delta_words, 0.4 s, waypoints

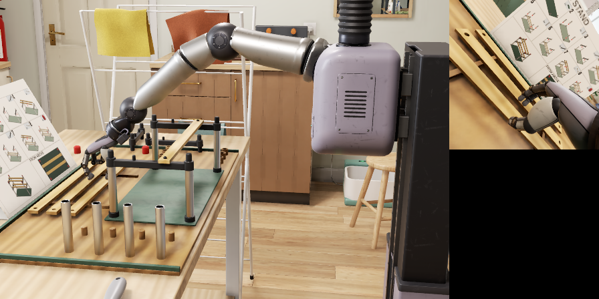R -329 505 1532, -1 100 1, -99 -1 16, 32, tips 12 17 105, 20 61 105, 5 62 105, -8 34 55. Base. Camera 556, 0 27 96, 100 0 0

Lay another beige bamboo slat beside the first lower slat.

R right 2 down 24 near 2 tipaway 0 open 1t500500500i500500500m500500500r500500499 B500500500
